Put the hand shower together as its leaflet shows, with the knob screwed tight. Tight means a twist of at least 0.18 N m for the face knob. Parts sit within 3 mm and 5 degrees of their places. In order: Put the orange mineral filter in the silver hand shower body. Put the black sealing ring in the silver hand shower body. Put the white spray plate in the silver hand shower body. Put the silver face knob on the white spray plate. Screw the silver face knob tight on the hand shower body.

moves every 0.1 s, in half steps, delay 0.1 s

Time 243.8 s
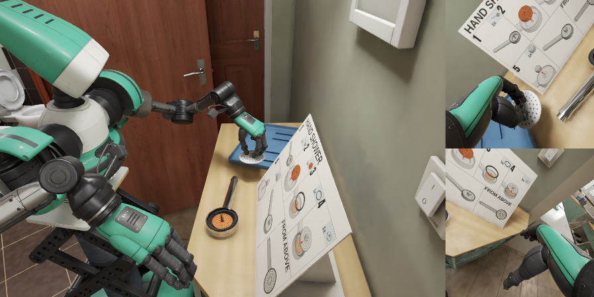C532 R463606327500600500596500474096t515488623i521606624m504606625r487607622l472604602e367581294 L511628440500600501414499551015t515473624i524444625m506441625r490458556l478459551e449620513

L447502413500510500500t501492498i499505499m500504500
L448502409500510500500
L514498523500496500500t500502502i501500501m500498503r500502510l501502509
Li501500501m500501502
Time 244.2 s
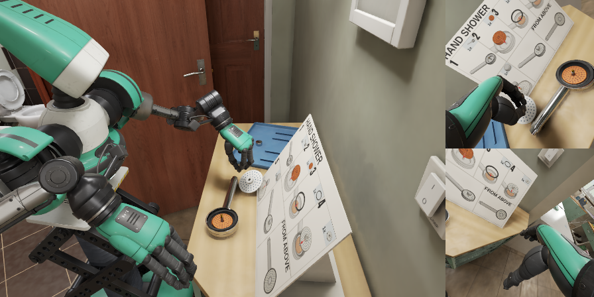C532 R463606327500600500596500474096t515488623i521606624m504606625r487607622l472604602e367581294 L500629422500600501418500557000t516461622i523450624m506448623r490458556l478459551e452622507

Lt499500502i501500501m500502501
Lt500497501
Lt500495500
L498502498500502498500t500502500i500492500m500493500
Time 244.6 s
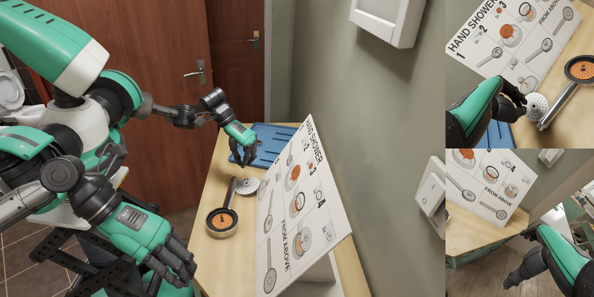C532 R463606327500600500596500474096t515488623i521606624m504606625r487607622l472604602e367581294 L505628431500600501416500554000t515462625i524449625m506449625r490459566l479461560e451621510

L498508500501508494500t500509500i500487501m500487501
L496516499500516492500t500515500i500483500m500483500
L494526499500522488500t500514500i500485500m500485500
L494530497501524484500
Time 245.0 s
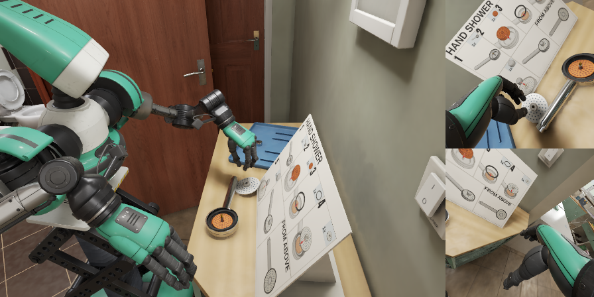C532 R463606327500600500596500474096t515488623i521606624m504606625r487607622l472604602e367581294 L505631430505600501420503560023t515472625i524435626m506434625r490459566l479461560e448622513

L496530497501526484500
L498528498499526484500t500502500
L498528498499526484500
L500526498501526484500
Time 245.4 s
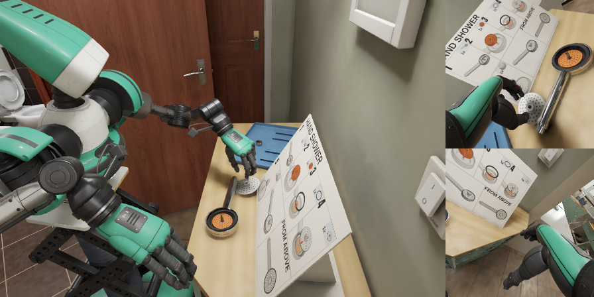C532 R463606327500600500596500474096t515488623i521606624m504606625r487607622l472604602e367581294 L505637430517599499434512574035t515478624i524428625m506427625r490459566l479461560e442623518

L502522498500522488500
L502516498500516492500
L502510500499510494500
hold
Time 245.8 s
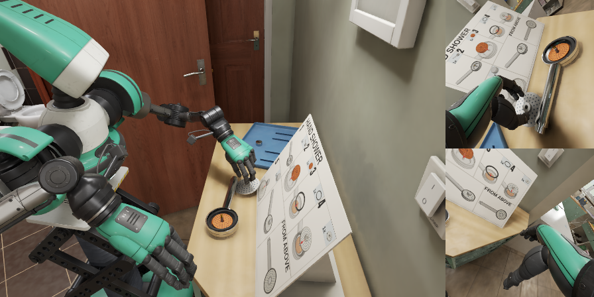C532 R463606327500600500596500474096t515488623i521606624m504606625r487607622l472604602e367581294 L506641429525597497447517583036t515478624i524428625m506427625r490459566l479461560e440623520

L500502500
L500500500500500500500
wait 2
L500500502
L500504502
L500508502500500498500
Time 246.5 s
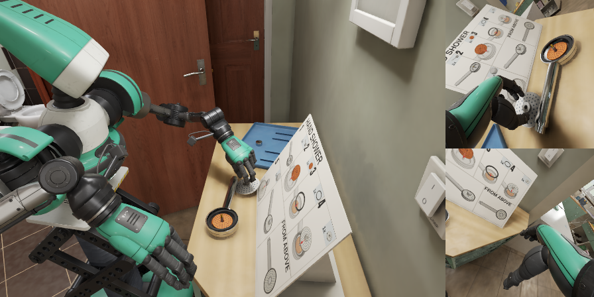C532 R463606327500600500596500474096t515488623i521606624m504606625r487607622l472604602e367581294 L506642429526597496448517584036t515478624i524428625m506427625r490459566l479461560e439623520

L500510500
L500510500
L502510500
L502512500502500500500
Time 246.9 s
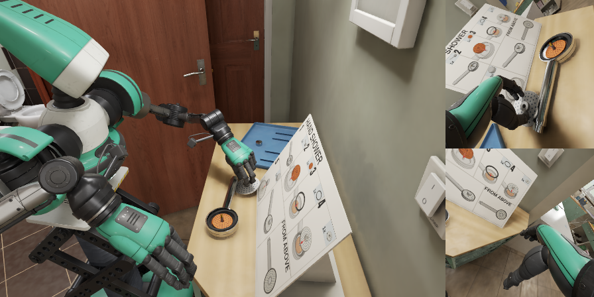C532 R463606327500600500596500474096t515488623i521606624m504606625r487607622l472604602e367581294 L506644430527596496448518584036t515478624i524428625m506427625r490459566l479461560e438624521

L502512500
L502510498
L502510498
L502508498
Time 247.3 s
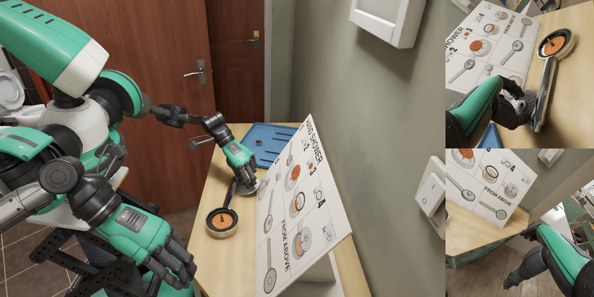C532 R463606327500600500596500474096t515488623i521606624m504606625r487607622l472604602e367581294 L506647429526596497448517584036t515478624i524428625m506427625r490459566l479461560e438625520

L500500500
hold
hold
hold
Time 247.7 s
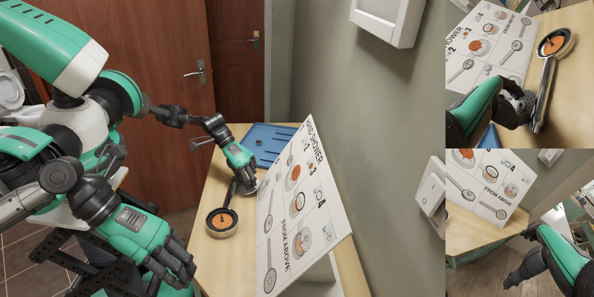C532 R463606327500600500596500474096t515488623i521606624m504606625r487607622l472604602e367581294 L506647429526596497448517584036t515479624i524428625m506427625r490459566l479461560e438625520

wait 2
Lt500498500i500502500m500501500
Lt500494500i500505500m500505500
Li500505500
Lt500495500i500505500m500505500
Lt500495500i500505500m500505500
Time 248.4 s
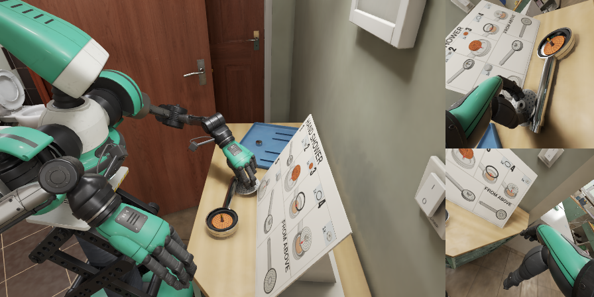C532 R463606327500600500596500474096t515488623i521606624m504606625r487607622l472604602e367581294 L506647429526596497448517584027t515474625i524433625m506432625r490459566l479461560e438625520

L500502500t500495500i500505500
Lt500495500i500506500m500505500
Lt500495500i500506500m500499500
Lt500498499i500502499m500501499
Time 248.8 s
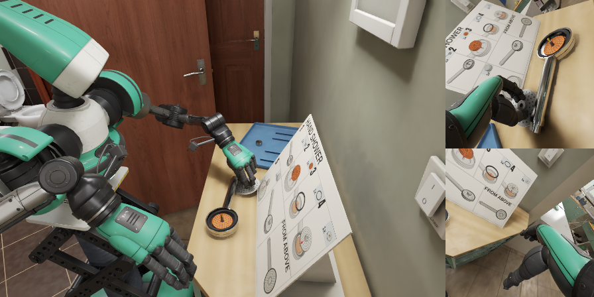C532 R463606327500600500596500474096t515488623i521606624m504606625r487607622l472604602e367581294 L506647429527596497448517584018t515470625i524438626m506436626r490459566l479461560e438625520

L500500502t501493498i499503499m500503499r500500499l500500499
Lt501489497i499505498m500507498r500500497l500500497
L500500500t501490497m500506498
Lm500505498r500500497l501500497
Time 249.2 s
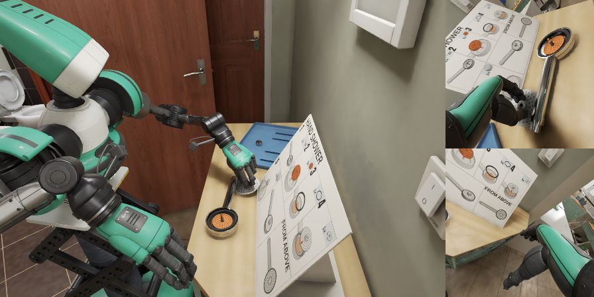C532 R463606327500600500596500474096t515488623i521606624m504606625r487607622l472604602e367581294 L506647430526596497448517584016t515469624i524439626m506436625r490459564l479461558e438624520

Li499504499r500500497
Lt501491498l501499498
L500500500r500500497l500500498
hold
Lr500499497l500500498
L502496500
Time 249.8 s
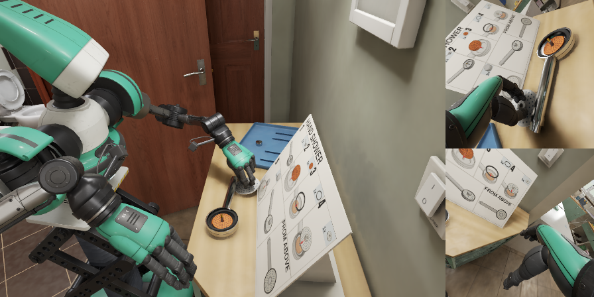C532 R463606327500600500596500474096t515488623i521606624m504606625r487607622l472604602e367581294 L506647429527596497448517584016t515469624i524439626m506436625r490459559l479460554e438625520

L504490501
L511480498r500499498l500499498
L513468496
L509452487500496502500
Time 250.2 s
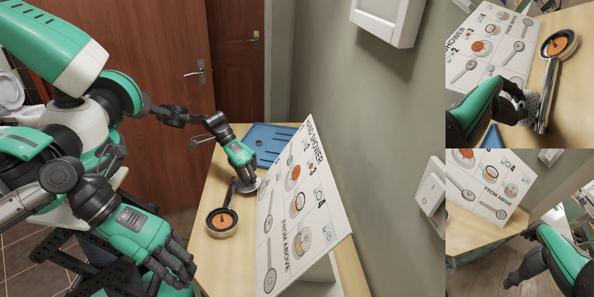C532 R463606327500600500596500474096t515488623i521606624m504606625r487607622l472604602e367581294 L508643429526596497448517584016t516469624i524439626m506436625r490458556l478459551e440624519

L501438474500492508500r499499499l500499499
L483444450500488512500
L464460430499486514500
L452478420501486515500
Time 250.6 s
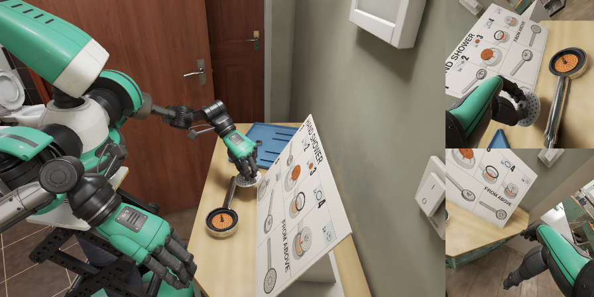C532 R463606327500600500596500474096t515488623i521606624m504606625r487607622l472604602e367581294 L505633420519598498440513579016t516469624i524439626m506436625r490457556l478458551e449624509

L451488417501484516500t500490497
L453496418501484516500t500489497i499505498m500506498
L457502416499484516500t500487496i499506498
L462506423499486514500t500489497i499505498
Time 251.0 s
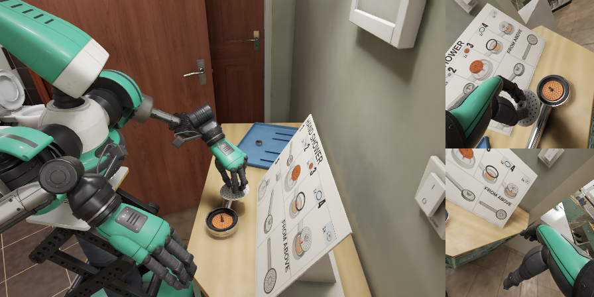C532 R463606327500600500596500474096t515488623i521606624m504606625r487607622l472604602e367581294 L494631402507600500431505572016t515469624i524440625m506436625r490457556l478458550e456626492

L467508437500488512500t500492497i499503499m500505498
L474508452500492508500t500492498
L480508466
L490508480
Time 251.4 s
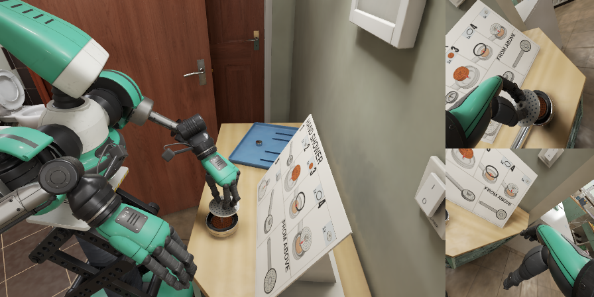C532 R463606327500600500596500474096t515488623i521606624m504606625r487607622l472604602e367581294 L488633391501600501426500567016t515469624i524440625m506436625r490457556l478458550e458626481

L496508491
hold
hold
L498500500
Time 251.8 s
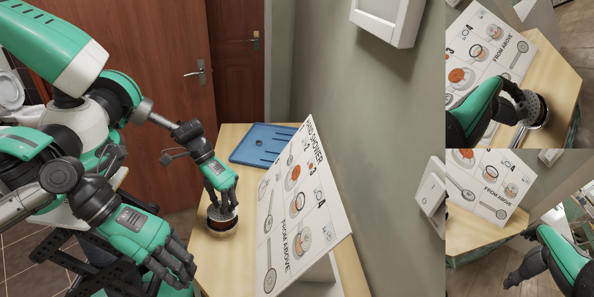C532 R463606327500600500596500474096t515488623i521606624m504606625r487607622l472604602e367581294 L487635390501600501426500568016t515469624i524440625m506436625r490457556l478458550e458627480

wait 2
L498502500
L496506499
L494510499
L496510499
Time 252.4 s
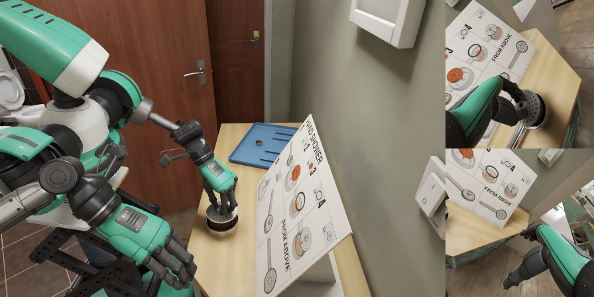C532 R463606327500600500596500474096t515488623i521606624m504606625r487607622l472604602e367581294 L486636390501600501426500568016t515469624i524440625m506436625r490457556l478458550e457628480

L498510502
L498512502
L500512500
L502510500
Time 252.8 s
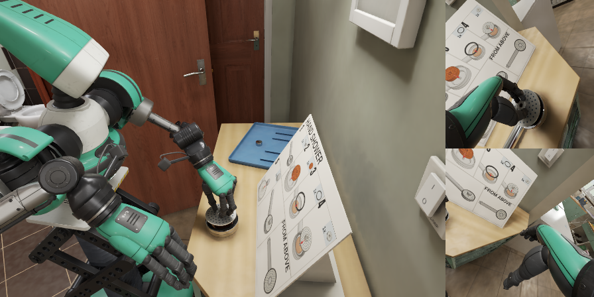C532 R463606327500600500596500474096t515488623i521606624m504606625r487607622l472604602e367581294 L486638390501600501426500568016t515469624i524440625m506436625r490457556l478458550e456629481

L502510500
L500512500
L498512500
L498510500
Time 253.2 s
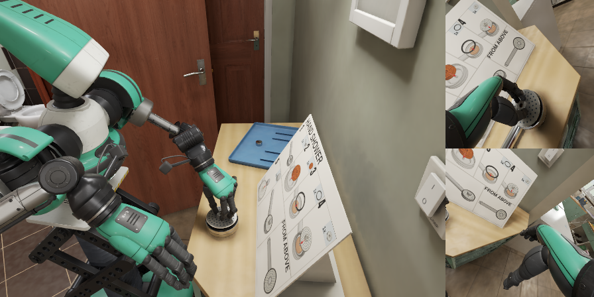C532 R463606327500600500596500474096t515488623i521606624m504606625r487607622l472604602e367581294 L486641390501600501426500568016t515469624i524440625m506436625r490457556l478458550e455629482

L498510500
L498510500
L500510500
L500512502t501496499i500502500
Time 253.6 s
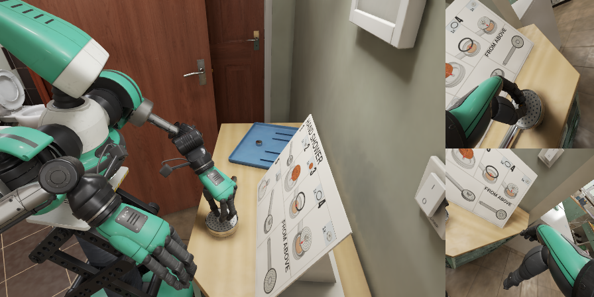C532 R463606327500600500596500474096t515488623i521606624m504606625r487607622l472604602e367581294 L486643390501600501426500568008t515464623i523442624m506438624r489457555l478458550e455630482

L500498500t501494498l500500501
L500498500t501494498i500502499m500504499
Lt501494498
hold
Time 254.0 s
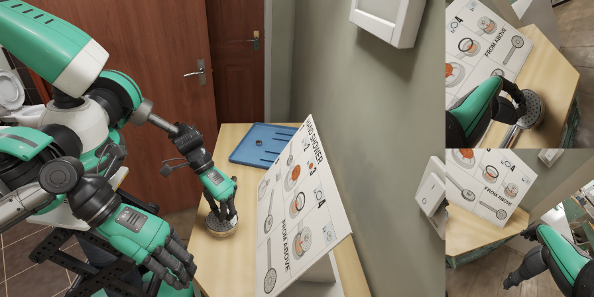C532 R464606327500600500596500474096t515488623i521606624m504606625r487607622l472604602e367581294 L486642390501600501426500568007t515463623i523444624m507437625r489457556l478458551e455630482

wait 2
Lt501495498
Lt500502500i500495501m499500499r500501502l501501502
Lt500512501i501487501m500492500r501502506l501503504
Lt500518502i500483502m500489501r501502509l501502507
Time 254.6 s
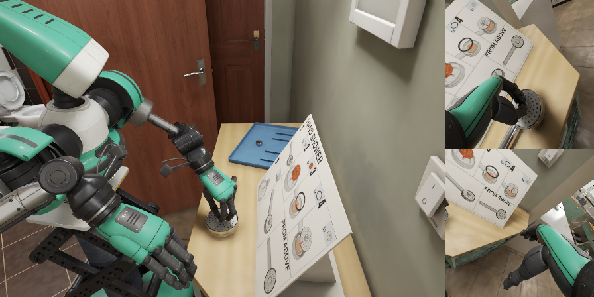C532 R463606327500600500596500474096t515488623i521606624m504606625r487607622l472604602e367581294 L486642390501600501426500568014t515466623i524438625m506436624r490459558l479460553e455630482

Lm500490501
Li500494500r500500504
Ll500500502
Lr500500501
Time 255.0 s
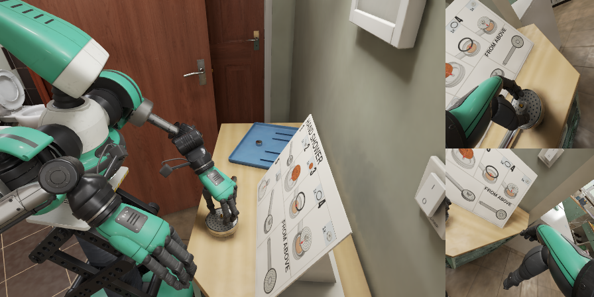C532 R463606327500600500596500474096t515488623i521606624m504606625r487607622l472604602e367581294 L486642390501600501426500568040t515481625i524426625m506426625r490460566l479461560e455630482

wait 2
L500494500
L500478500
L503460505500498500500
L510446524500494502500
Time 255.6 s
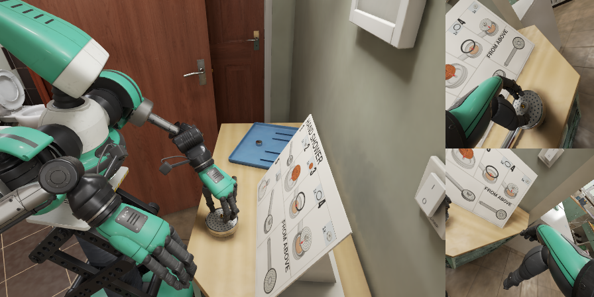C532 R463606327500600500596500474096t515488623i521606624m504606625r487607622l472604602e367581294 L486638390501600501426500567040t515481625i524426625m506426625r490460566l479461560e456629481

L519444550500492502500
L528456579500490500500
L533470594500490500500
L536484600502490500500
